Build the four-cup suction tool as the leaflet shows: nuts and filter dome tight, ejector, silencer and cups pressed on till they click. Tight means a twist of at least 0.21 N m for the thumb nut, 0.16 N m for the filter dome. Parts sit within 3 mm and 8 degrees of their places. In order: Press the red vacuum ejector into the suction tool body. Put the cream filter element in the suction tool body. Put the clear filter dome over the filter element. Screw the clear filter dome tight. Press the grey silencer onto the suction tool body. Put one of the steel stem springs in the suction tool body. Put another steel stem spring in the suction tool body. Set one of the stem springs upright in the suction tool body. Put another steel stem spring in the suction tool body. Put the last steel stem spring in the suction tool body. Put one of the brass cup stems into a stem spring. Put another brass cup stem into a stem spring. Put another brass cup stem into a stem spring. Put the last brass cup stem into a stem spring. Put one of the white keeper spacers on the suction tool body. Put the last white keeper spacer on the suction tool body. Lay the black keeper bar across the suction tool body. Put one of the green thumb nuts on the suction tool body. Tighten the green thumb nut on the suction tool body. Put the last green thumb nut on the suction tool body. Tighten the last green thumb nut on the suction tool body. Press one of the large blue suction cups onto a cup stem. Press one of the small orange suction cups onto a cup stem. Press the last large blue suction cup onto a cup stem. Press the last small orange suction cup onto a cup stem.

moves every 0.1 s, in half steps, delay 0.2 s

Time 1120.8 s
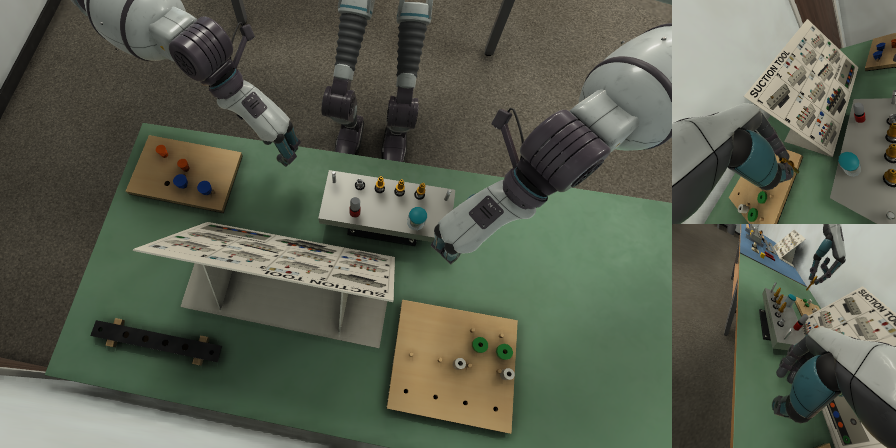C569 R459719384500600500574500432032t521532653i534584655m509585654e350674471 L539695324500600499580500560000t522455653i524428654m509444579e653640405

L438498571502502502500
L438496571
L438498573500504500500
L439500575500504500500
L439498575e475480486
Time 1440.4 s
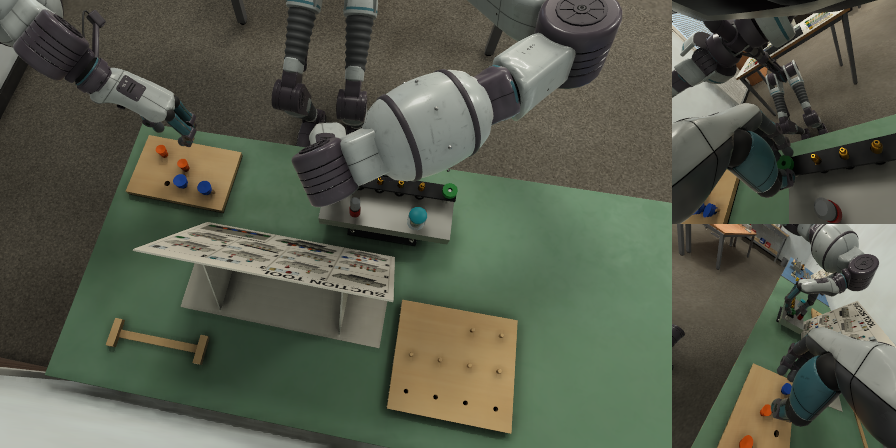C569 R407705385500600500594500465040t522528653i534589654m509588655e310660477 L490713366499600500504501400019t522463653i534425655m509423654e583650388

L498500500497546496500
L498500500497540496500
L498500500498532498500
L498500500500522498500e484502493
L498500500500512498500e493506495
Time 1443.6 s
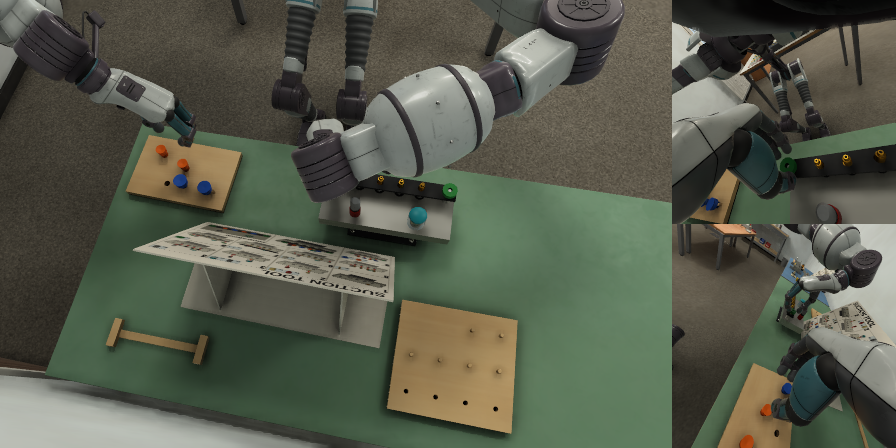C569 R407705385500600500594500465040t522528653i534589654m509588655e310660477 L490710366501600500531500405031t522468653i534416655m509416654e589649392

L500498500498424502500
L500498500498424502500
L500500500498424502500e565504551
L500500500498424502500
L502500502499424504500
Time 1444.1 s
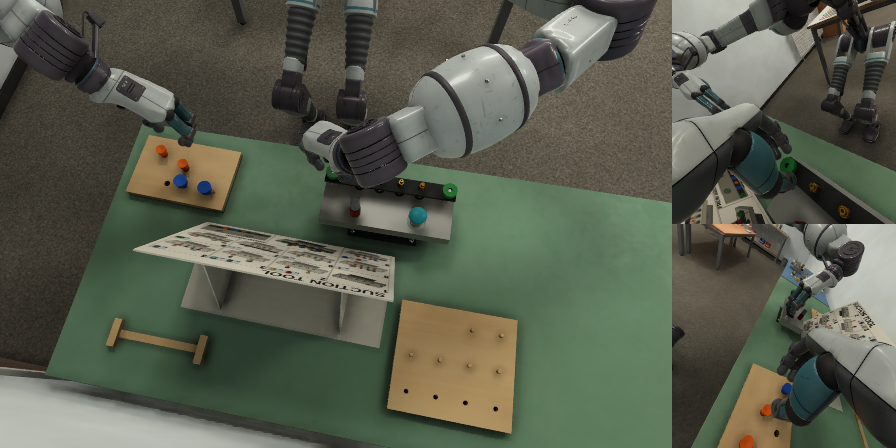C569 R407705385500600500594500465040t522528653i534589654m509588655e310660477 L490710366502600500583499444031t522468653i534416655m509416654e604648403

L502500502499424504500
L502500502498426502500
L500498500498426500500
L498498500498426500500
L498500500498428502500e519472535
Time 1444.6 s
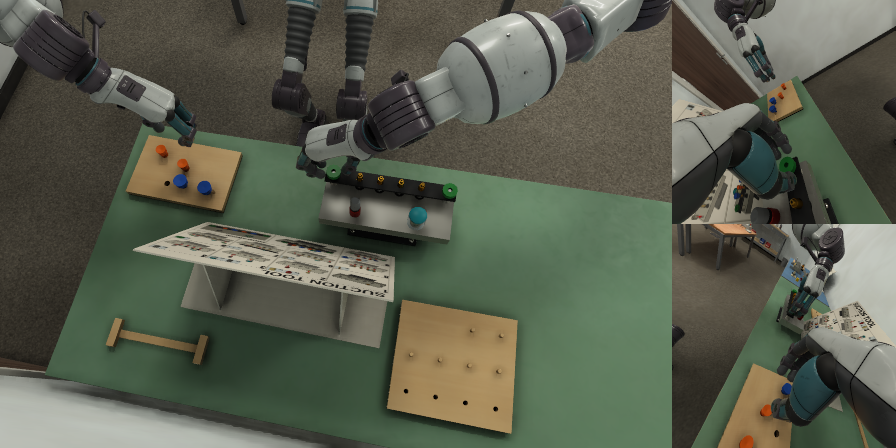C569 R407705385500600500594500465040t522528653i534589654m509588655e310659477 L490710366501600501600499506031t522468653i534416655m509416654e615644415

L500500502498432502500e513474528
L502500502498432500500e506472519
L500498500496432499500e496466509
L500502500498432498500
L498500500498430498500
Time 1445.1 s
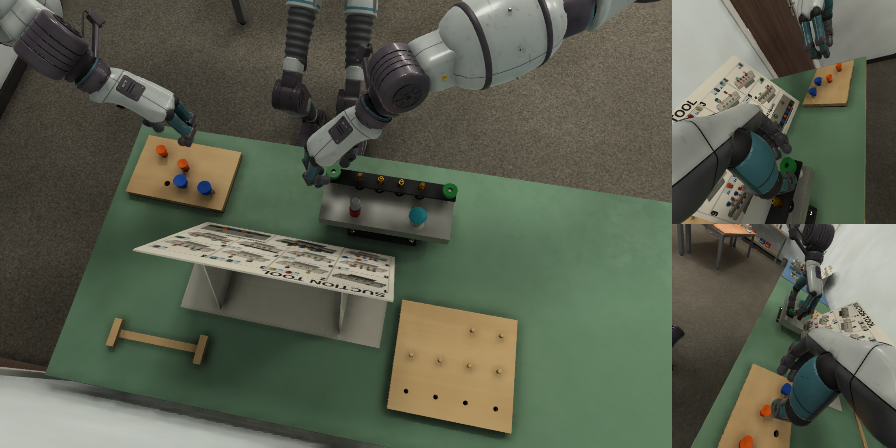C569 R408705385500600500594500465040t522528653i534589654m509588655e310660477 L490710366500600501578499562031t522468653i534416655m509416654e617636420

L498498500498426498500
L500498500498424498500e454462470
L500500500498424498500e442460462
L500502500498424498500e431456456
L498500498497424496500e418450452
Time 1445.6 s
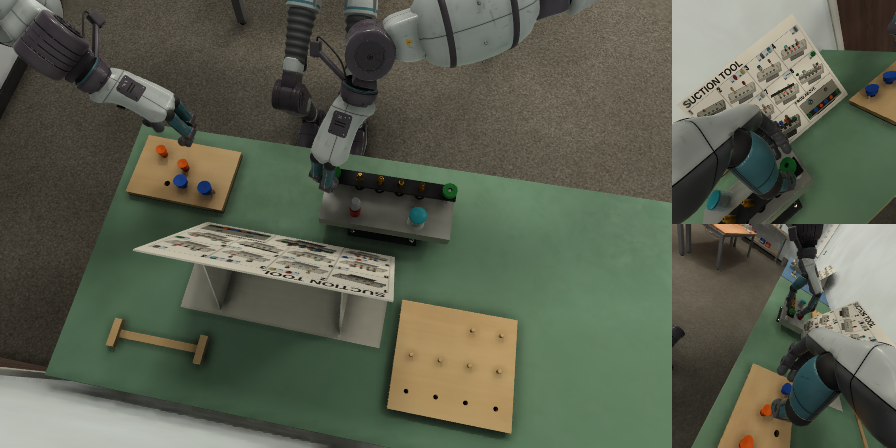C569 R407705385500600500594500465040t522528653i534589654m509588655e310660477 L490710366499600501526499596031t522468653i534416655m509416654e608628415

L498500500499432496500
L498500500499440496500
L500500500499448496500
L500502500499454496500
L500506500499460496500
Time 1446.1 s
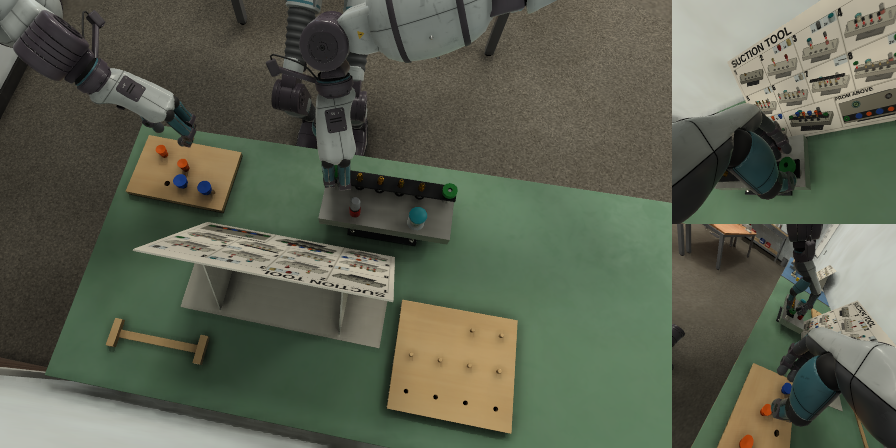C569 R407705385500600500594500465040t522528653i534589654m509588655e310660477 L490710366499600500471500596031t522468653i534416655m509416654e591618406

L500508500500464498500e462506471
L500508500500472498500e476522470
L500508500502480498500e485528474
L500508500502488498500e487516484
L500506500500492500500e492508491
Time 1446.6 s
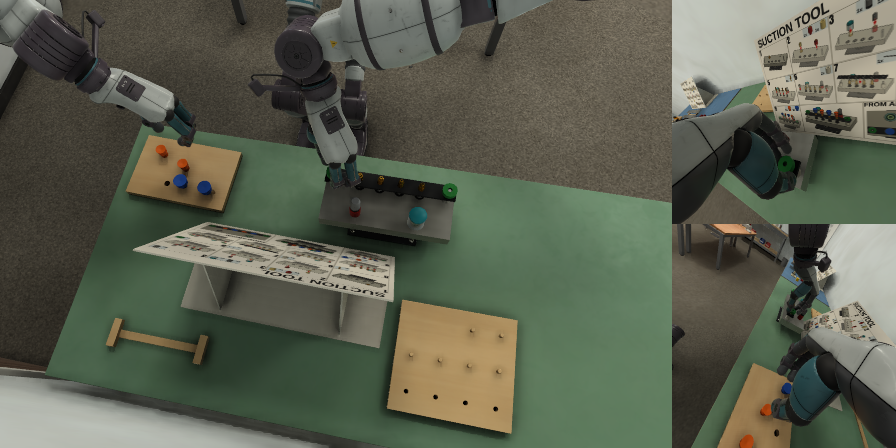C569 R407705385500600500594500465040t522528653i534589654m509588655e310660477 L490712366500600500445500584031t522468653i534416655m509416654e583619400

Le495500497
L500500500
hold
Li500503499
Lt499496500i500507499m500504500
hold
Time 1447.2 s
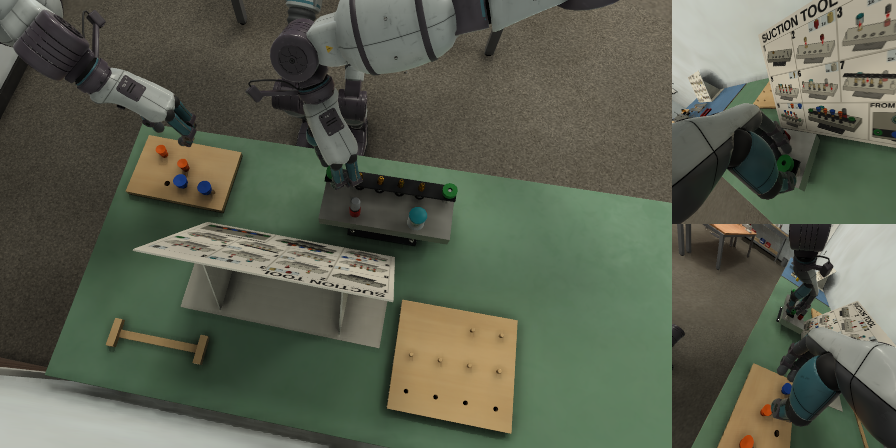C569 R407705385500600500594500465040t522528653i534589654m509588655e310660477 L490713366500600500442500582031t522468653i534417655m509416654e582620399

Lt500496500m500504500
Lt500501500i500499500m500504500
Lm500504500
Lm500504500
Lt500496500i499502500m500501500
Lt501491498i499504499m499502499
Lt501492499
Lt501492498i500504499m500503498
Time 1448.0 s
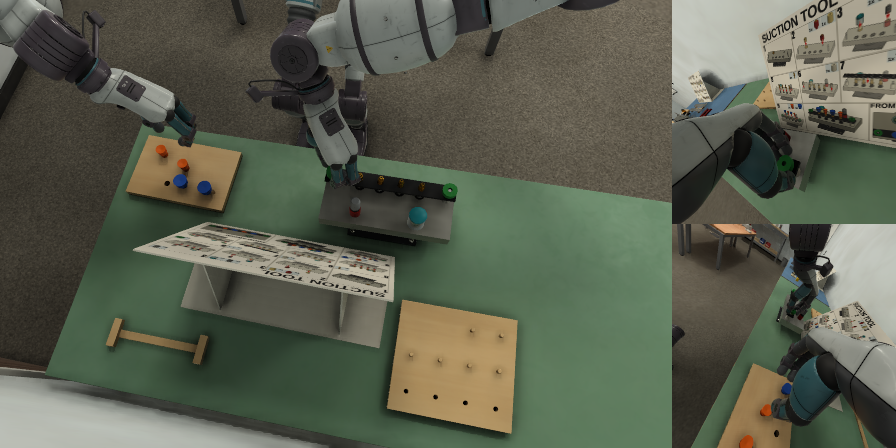C569 R407705385500600500594500465040t522528653i534589654m509588655e310660477 L490713366500600500442500582022t521464653i533421654m509422654e582620399

Lt501492498i500505499m500504498
L500502500500502500500t501490498i499506499
L500502500500508500500
L500500500500516500500m500504499
L500500500500526500500
L500500500500534500500
L500500500500544500500e549520521
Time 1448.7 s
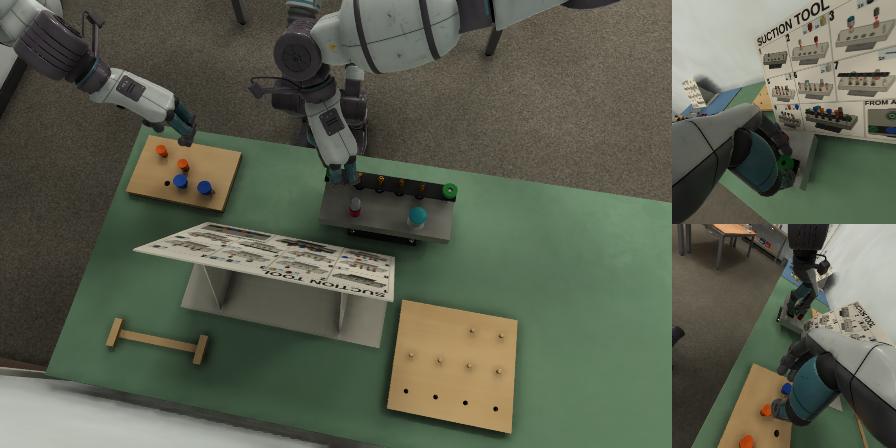C569 R407705385500600500594500465040t522528653i534589654m509588655e310660477 L490713366500600500451500587021t521464653i533422655m509423654e585620400

L500500500500550500500t500491498e558526526
L500502500500552500500e562530529
L500502500500552502500t500490497
L500500500500552502500t500488497i499507498m500505498
L500500500500552502500t501487497
